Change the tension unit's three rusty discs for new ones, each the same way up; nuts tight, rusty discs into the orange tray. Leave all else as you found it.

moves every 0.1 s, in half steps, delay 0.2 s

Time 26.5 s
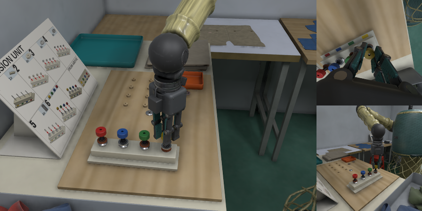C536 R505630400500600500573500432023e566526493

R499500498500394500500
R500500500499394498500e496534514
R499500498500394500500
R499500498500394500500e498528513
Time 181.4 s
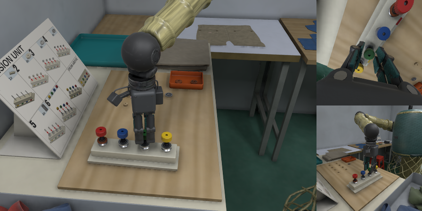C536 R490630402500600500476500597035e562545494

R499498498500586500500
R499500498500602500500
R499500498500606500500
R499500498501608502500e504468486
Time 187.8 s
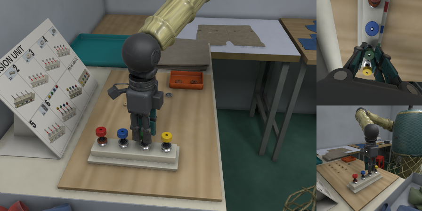C536 R490631402500600500541500591023e562535490

R500500500500606500500e503472482
R499498498500604500500e503476484
R499498498500600500500e503482489
R499498498502594499500e502484487
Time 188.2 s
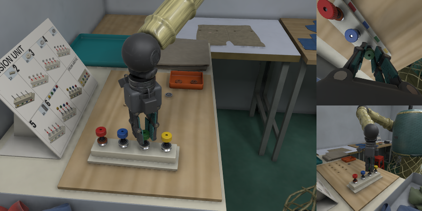C536 R490631402500600500594500535023e563529487

R499498498502598499500
R499498498500604500500e505468475
R499498498500608500500
R499498498500610500500e506464468
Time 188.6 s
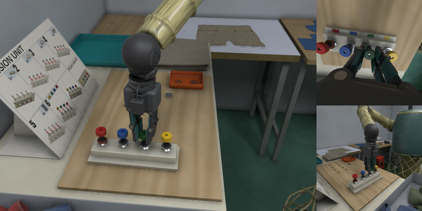C536 R490631402500600500593500463023e564524483

R499498498500612500500
R499500498500612500500e506464462
R499500498500612500500
R499500498500612500500e508464455
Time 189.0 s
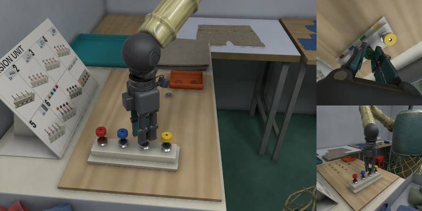C536 R490631402500600500536500407023e565517477

R499500498502610499500
R499500498502612499500e512464448
R500500500500612500500
R500500500500610500500e515466443
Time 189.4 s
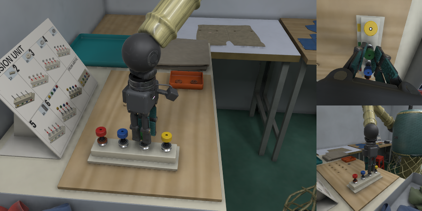C536 R490631402500600500455500411023e567509468

R500500500502602499500e512474448
R498500501502594499500e506486468
R498500501502578499500e499498492
R498500501500542500500
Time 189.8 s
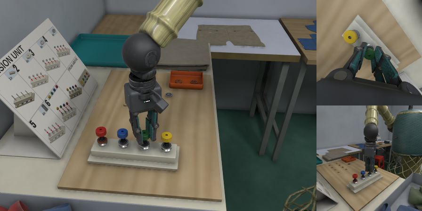C536 R490631402500600499404500471023e570502457

hold
hold
R500500500500484500514e494514525
R500500500500464500512e488526548
